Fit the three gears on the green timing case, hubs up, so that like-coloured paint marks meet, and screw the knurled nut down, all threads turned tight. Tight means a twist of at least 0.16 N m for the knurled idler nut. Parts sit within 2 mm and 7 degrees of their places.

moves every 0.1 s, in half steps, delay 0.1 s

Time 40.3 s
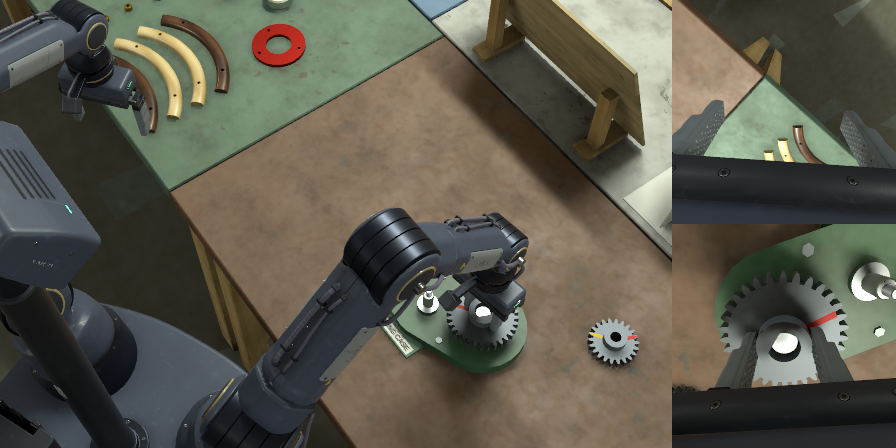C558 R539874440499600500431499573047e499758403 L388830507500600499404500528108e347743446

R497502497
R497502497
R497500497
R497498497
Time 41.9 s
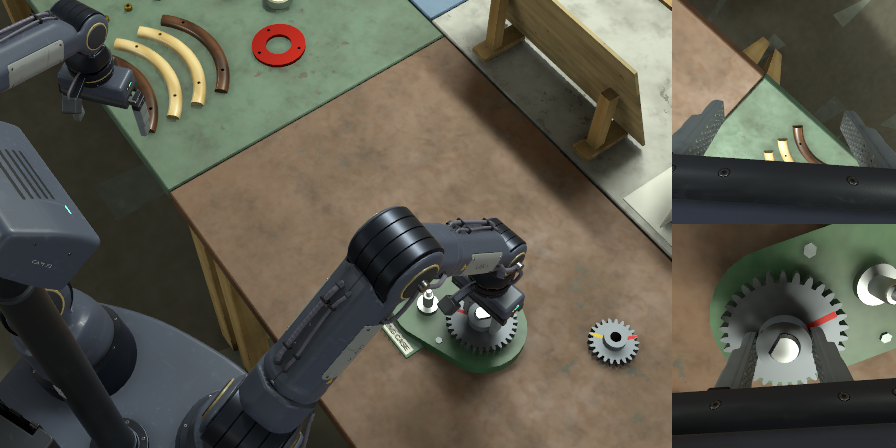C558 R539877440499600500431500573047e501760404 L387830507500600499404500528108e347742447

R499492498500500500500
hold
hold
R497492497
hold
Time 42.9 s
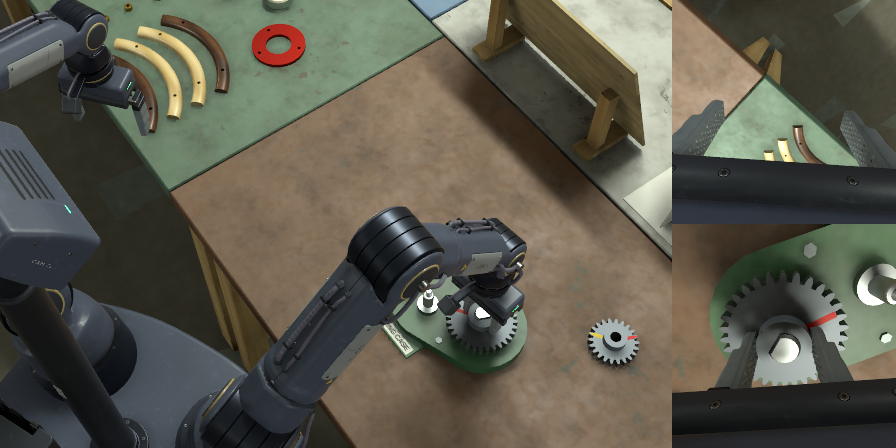C558 R539877440499600500431500573047e501760404 L388830507500600499404500528108e347742446

hold
hold
R499500498
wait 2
R497494499
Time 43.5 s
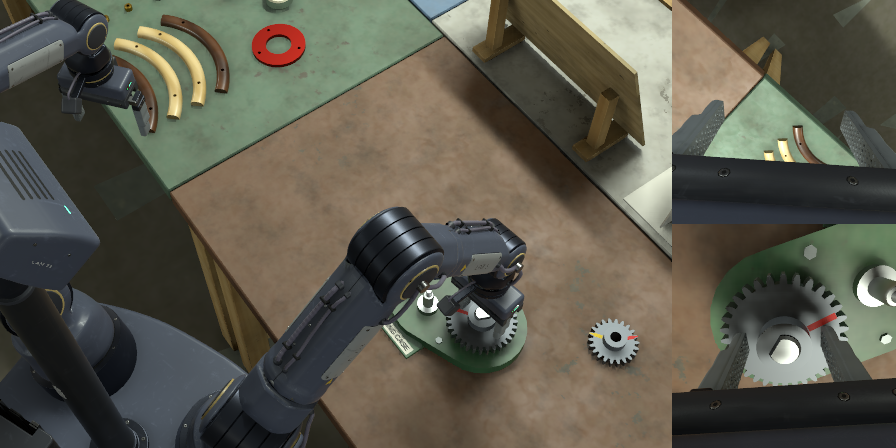C558 R539877440499600500431500573066e501760404 L388830507500600499404500528108e347743447

R499486498
R502474499
R506464499
R510454498
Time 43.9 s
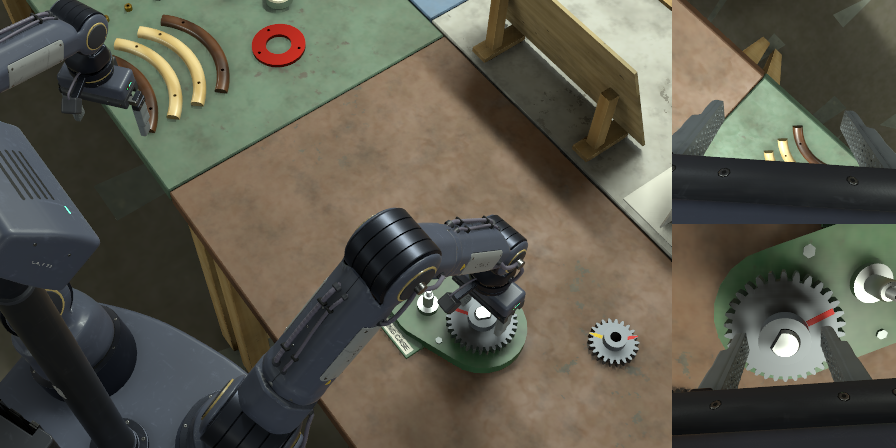C558 R539874440499600500431499573066e500759403 L388830507500600499404500528108e347743447

R520448496
R534446494500496500500
R548448490500492500500
R558452488500490500500
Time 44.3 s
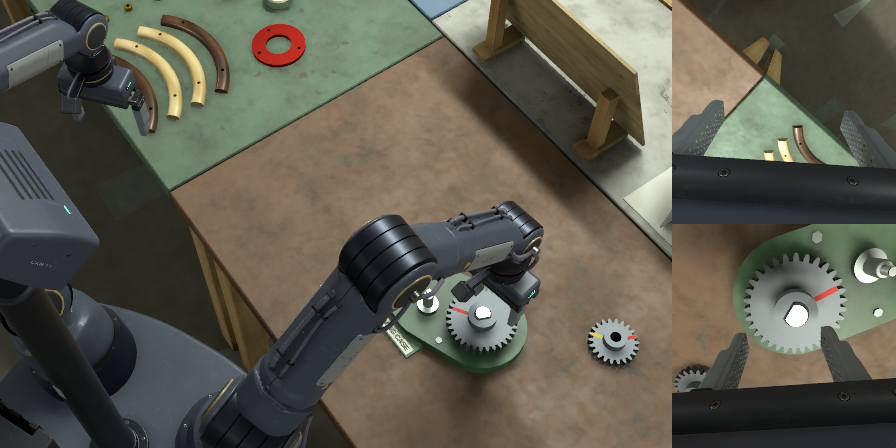C558 R545863439499600500430499572066e498756399 L387830507500600499404500528108e347743447

R565460490500490500500
R574472490500490500500
R581482492499490498497
R585492490499490498497
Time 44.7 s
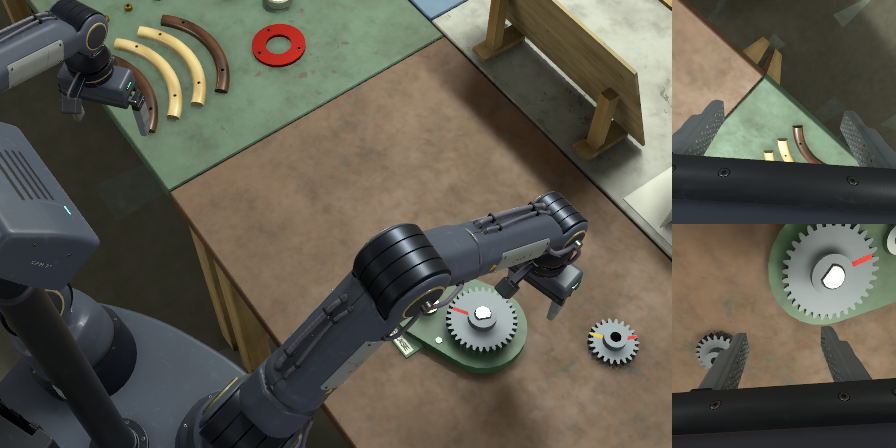C558 R560856437499600500425499566066e502759398 L387830507500600499404500528108e347743447

R586500487500490500500
R583510486500490500500
R581516487502490499500
R572522491501490497500
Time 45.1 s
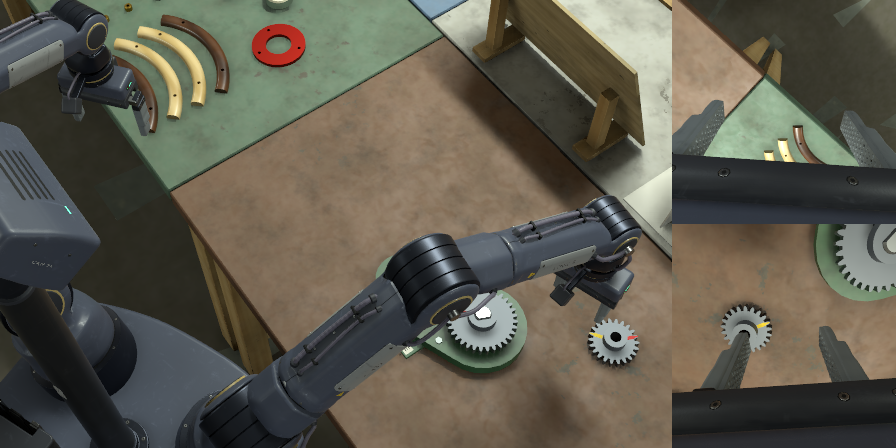C558 R577857435499600499420500561063e512769400 L388830507500600499404500528108e347743447

R568528491499490498500
R554534494500492500500
R543536493502494499500
R531534496501494497500
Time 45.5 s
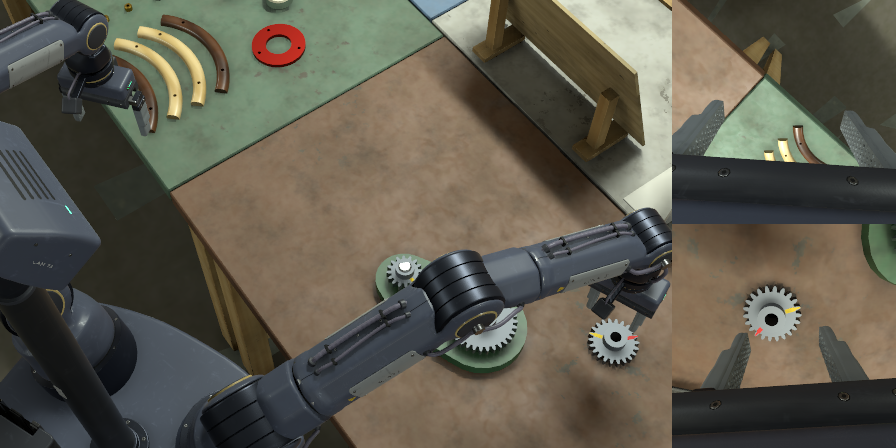C558 R590863434499600499417499555063e521782402 L388830507500600499404500528108e347743447

R520530496499494498500
R510522498
R506516498500498500500
hold
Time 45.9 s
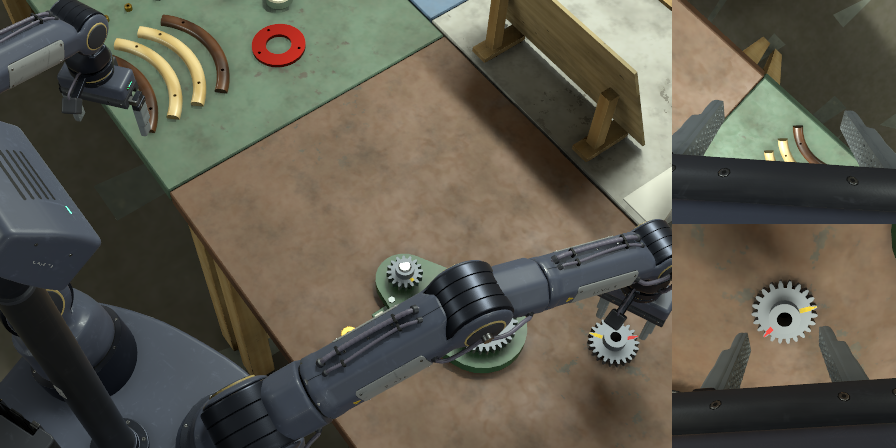C558 R595869433499600499415500553063e525790403 L388830507500600499404500528108e347743446

hold
hold
hold
R497502499502500499497
R498508501502500499496
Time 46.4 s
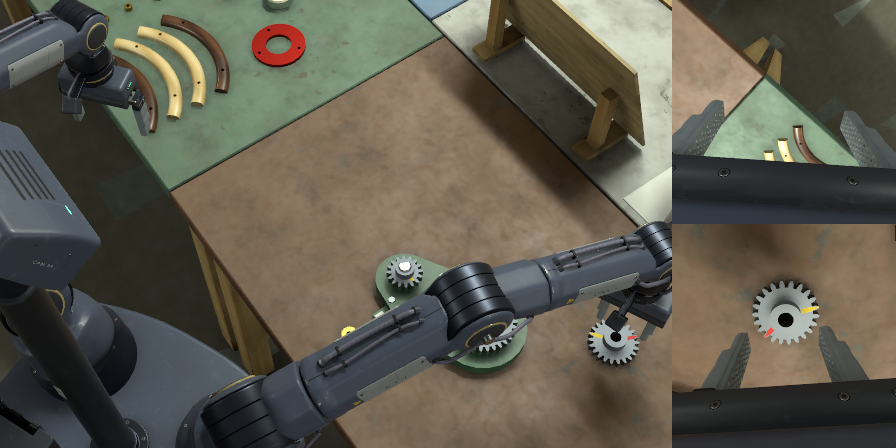C558 R595870433499600499415500552063e525792403 L388830507500600499404500528108e347743446

R498518501
R498526501
R497532499
R496532500500500500496
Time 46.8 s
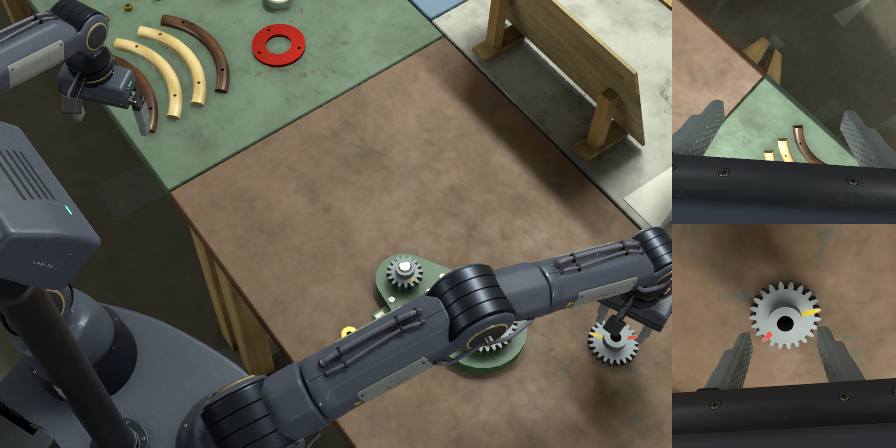C558 R595875433499600500415500552059e526793403 L388830507500600499404500528108e347743447

R496530500
R496530502
R496530502
R496526500
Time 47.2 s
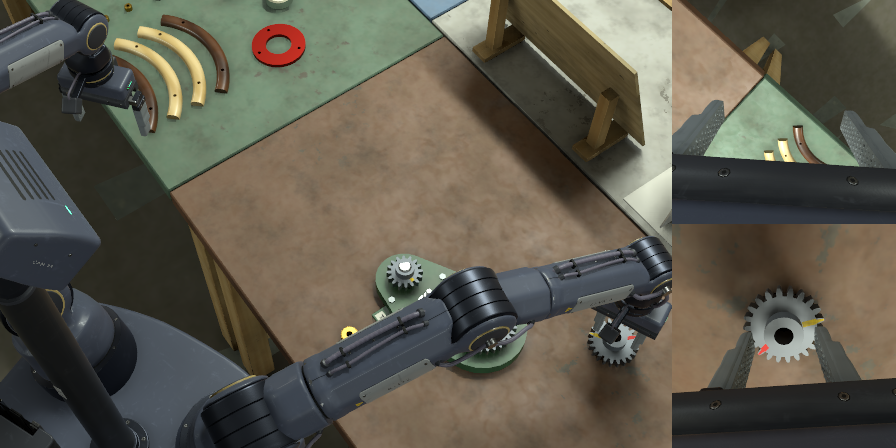C558 R594882434499600500415499552055e527796404 L388830507500600499404500528108e347743447

R497518499
R498512501
hold
hold
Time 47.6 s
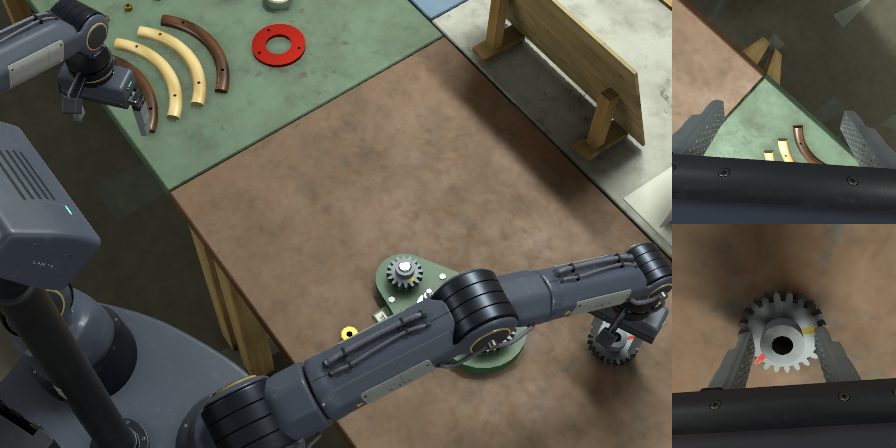C558 R594886434499600500415499552055e527798404 L388830507500600499404500528108e347743446

R499498498501500497500
R499498498501500497460
R497498499500500500460
R497498499500500500460
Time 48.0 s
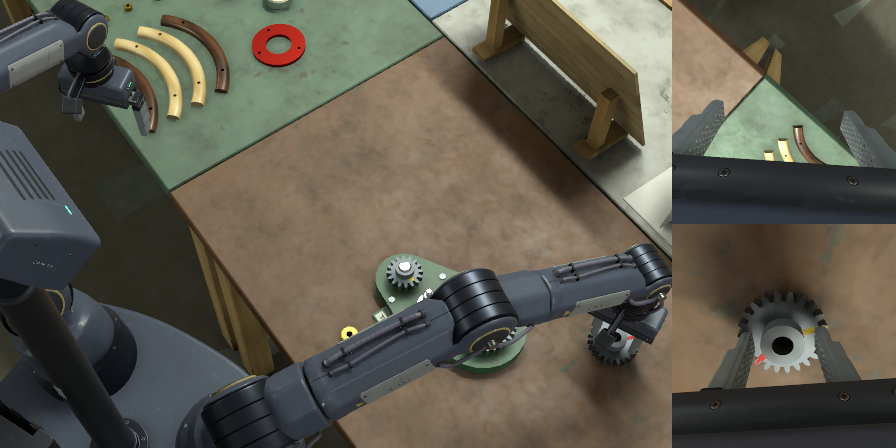C558 R595886434500600500415500552055e527798404 L388830507500600499404500528108e347743446

hold
R499498498500500500460
R497498499500500500463
hold
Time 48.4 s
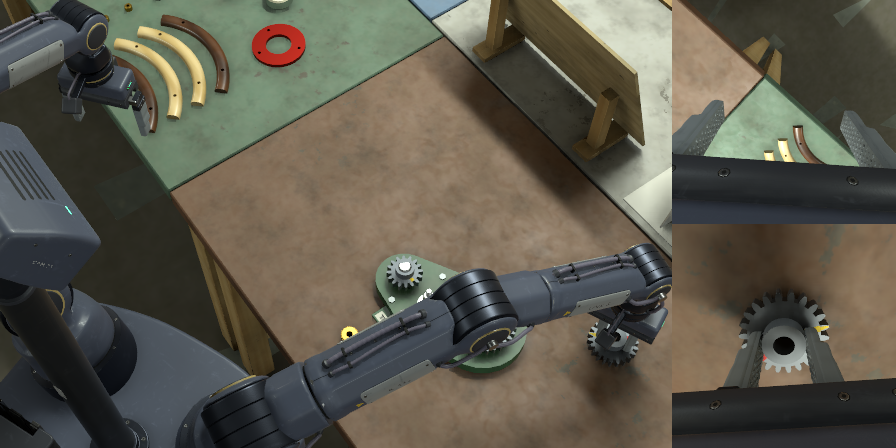C558 R595886434500600500415500552037e527798404 L388830507500600499404500528108e347743447

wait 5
R497496499
R497492499
R497484499
R497476499
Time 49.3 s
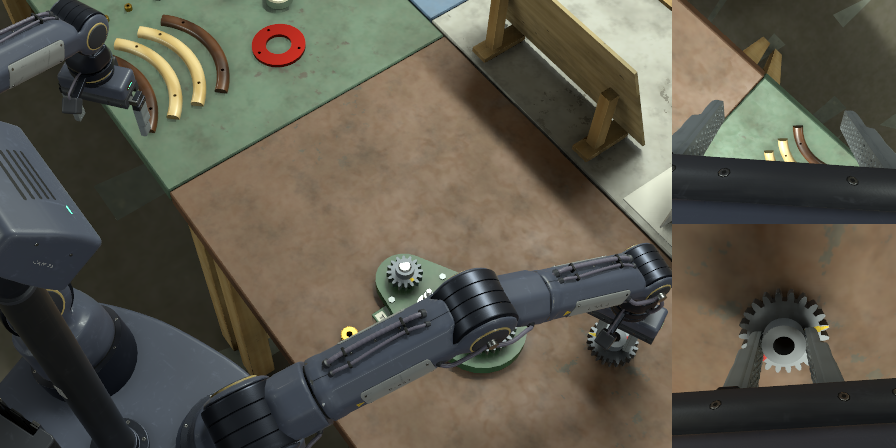C558 R594885434500600500415500552037e527798404 L388830507500600499404500528108e347743446

R496464502
R494458501500502500500
R490450502500504500500
R486450502500506500500
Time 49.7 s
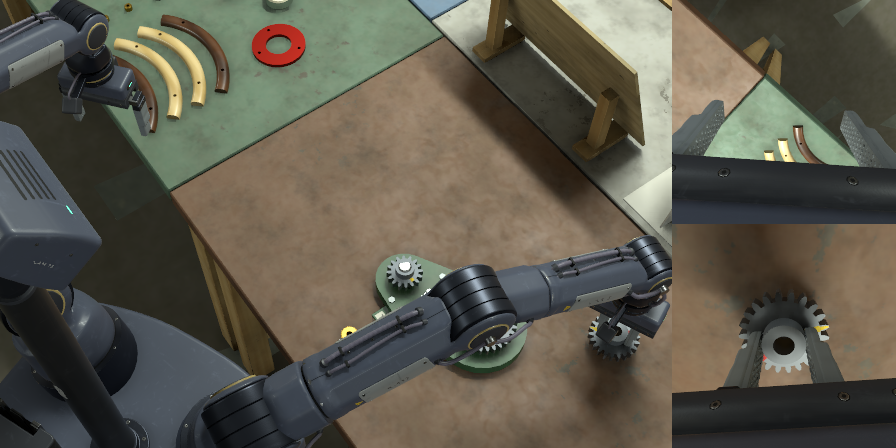C558 R594879434500600500415500553037e526794404 L388830507500600499404500528108e347743446

R477446503500508500500
R471446504500510500500
R466444506500512500500
R460446508500512500500
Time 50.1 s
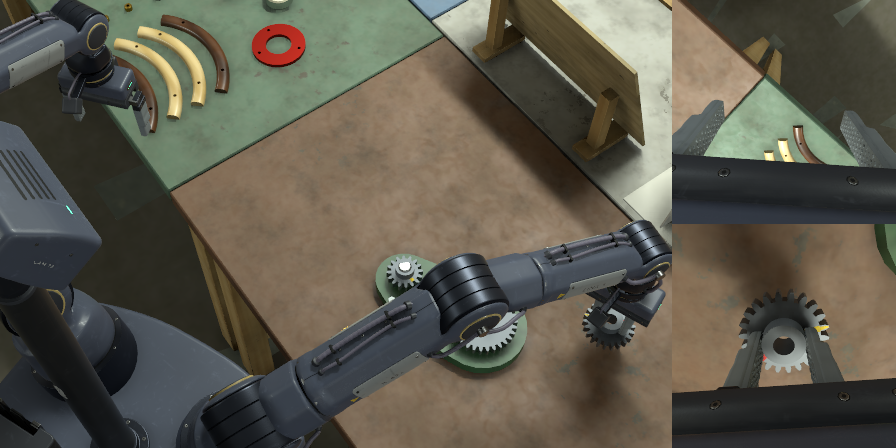C558 R589870435500600500419500558037e522786403 L388830507500600499404500528108e347743446

R451450508500512500500
R445452508500512500500
R440456508500512500500
R437458511500514500500
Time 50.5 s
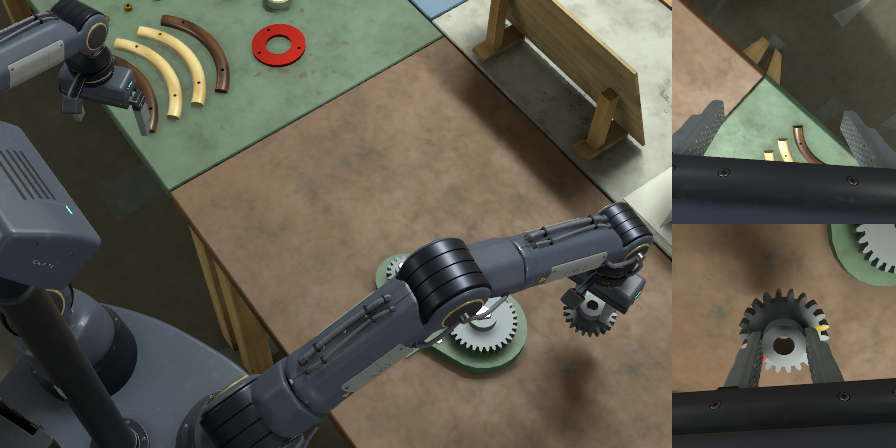C558 R580860437500600500424500565037e516774402 L388830507500600499404500528108e347743446

R434464513500514500500
R432468514500514500500
R429474513501514502500
R425476512501514502500
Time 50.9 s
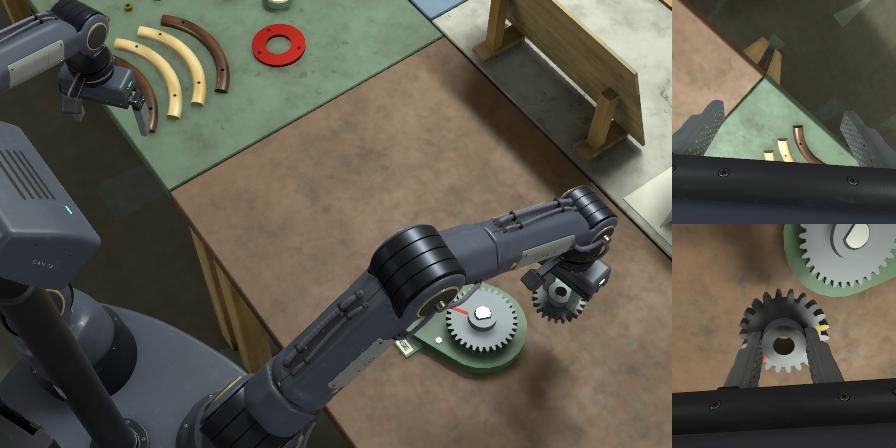C558 R566854439500600500431500573037e507764400 L388830507500600499404500528108e347743446

R422480511500514500500
R425482512500514500500
R426486514500514500500
R426488514500514500500
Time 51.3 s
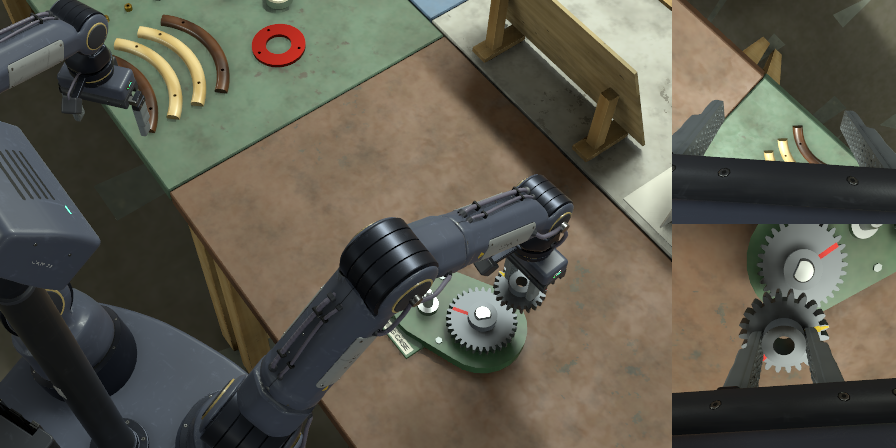C558 R551851442500600500439500579037e498756398 L388830507500600499404500528108e347743447

R426492514500512500500
R431494512501512502500
R434500513501512502500
R436504514500512500500
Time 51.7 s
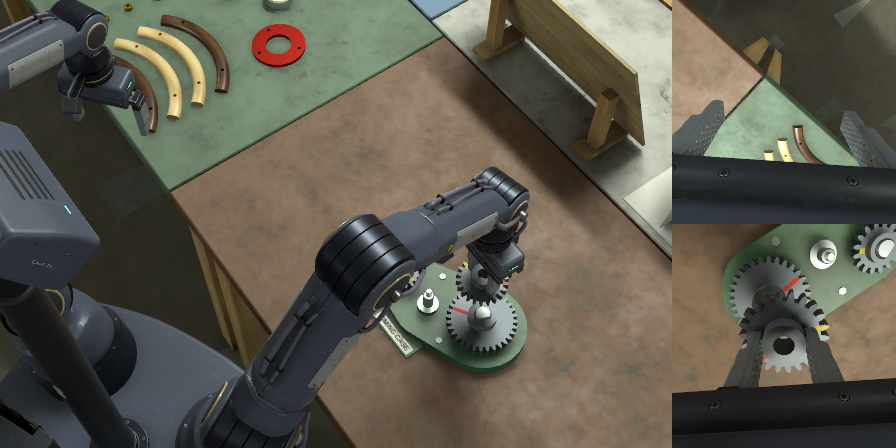C558 R536851445500600501447499585037e492751396 L388830507500600499404500528108e347743447

R442506512500510500500e476490510
R447508509500510500500
R453512507500510500500
R457516505500508500500
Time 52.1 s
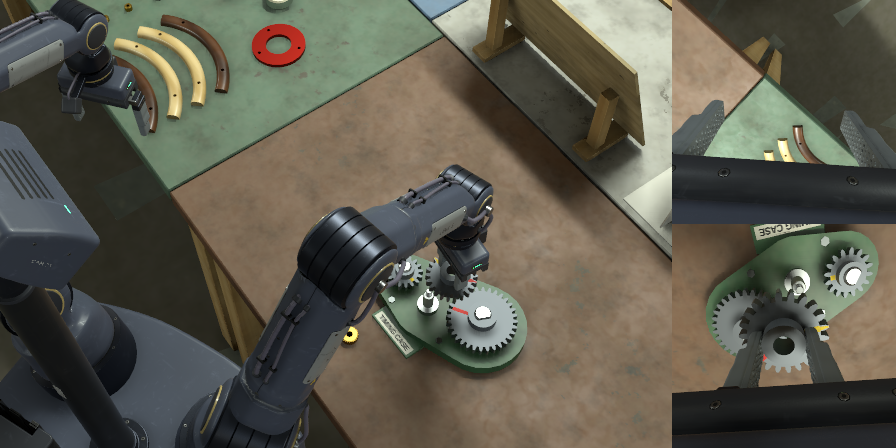C558 R525853448500600501454500589037e487748397 L388830507500600499404500528108e347742447

R464516507501508502500
R470516506501506502500
R480516504500504500500
R489514500
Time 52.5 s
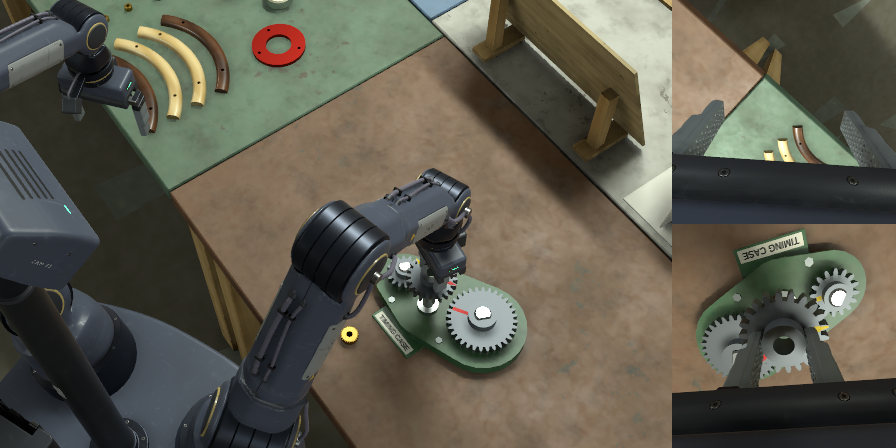C558 R518858449500600501458499591037e485748399 L388830507500600499404500528108e347742447

R495510498
R497506497
hold
hold
